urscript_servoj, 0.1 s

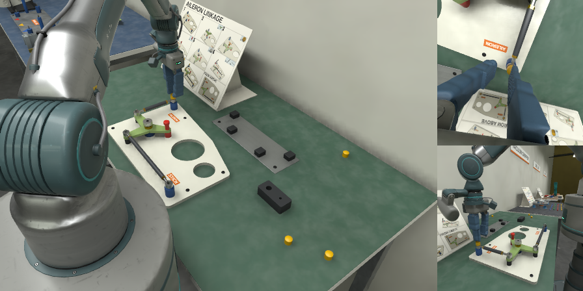R joints -46 63 68 0 49 48, 507 502 81, 0 0 -100, 3 100 0, 27. Torso joints 355. Base. Camera -3 -411 684, 47 61 -64, 79 -62 -1
servoj([-0.8112, 1.0946, 1.1873, -0.0001, 0.8586, 0.8460])
rq_move(180)
set_torso([0.355])
set_base([0.000, 0.000, 0.0000])

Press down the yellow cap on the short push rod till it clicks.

servoj([-0.8126, 1.1113, 1.1781, -0.0009, 0.8521, 0.8479])
set_base([0.000, 0.000, 0.0001])
